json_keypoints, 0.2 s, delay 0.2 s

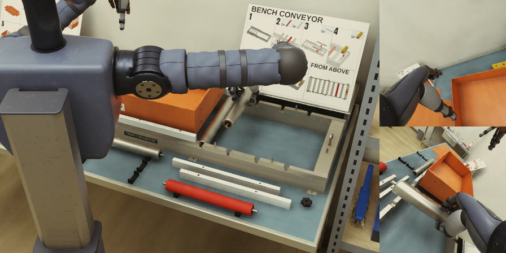R 390 -483 173, 1 2 -100, 37 93 2, 28, tips 15 25 124, 21 68 125, 4 68 125, -12 68 121, -28 64 109. L 587 -86 374, 0 0 -100, -100 0 0, 96, tips 15 12 123, 21 -106 124, 4 -106 125, -13 -107 122, -28 -104 102. Base. Camera -959 -361 1132, 78 3 -62, 3 -100 -2
{"right": {"points": [388.9, -485.2, 293.5, 381.0, -505.0, 172.9, 399.1, -460.1, 174.1], "thumb": [15.2, 24.6, 124.1], "index": [20.6, 67.9, 125.4], "middle": [4.3, 68.2, 124.8], "ring": [-12.2, 68.3, 121.4], "little": [-27.6, 64.3, 109.1]}, "left": {"points": [587.1, -85.7, 493.7, 529.1, -85.6, 373.7, 645.1, -85.7, 373.7], "thumb": [15.0, 12.0, 123.1], "index": [21.1, -105.6, 124.2], "middle": [4.0, -106.2, 125.3], "ring": [-12.6, -106.9, 121.5], "little": [-28.1, -104.4, 102.2]}, "base": [0.0, 0.0, 0.000]}

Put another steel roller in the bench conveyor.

{"right": {"points": [393.0, -488.1, 238.8, 386.8, -504.4, 118.8, 399.7, -473.1, 118.7], "thumb": [15.3, 67.6, 104.1], "index": [20.0, 41.2, 115.3], "middle": [4.7, 55.9, 119.9], "ring": [-11.6, 62.5, 119.9], "little": [-26.8, 62.6, 108.7]}, "left": {"points": [586.8, -85.0, 493.9, 528.8, -85.0, 373.9, 644.8, -85.0, 373.9]}, "base": [0.2, 0.0, 0.000]}
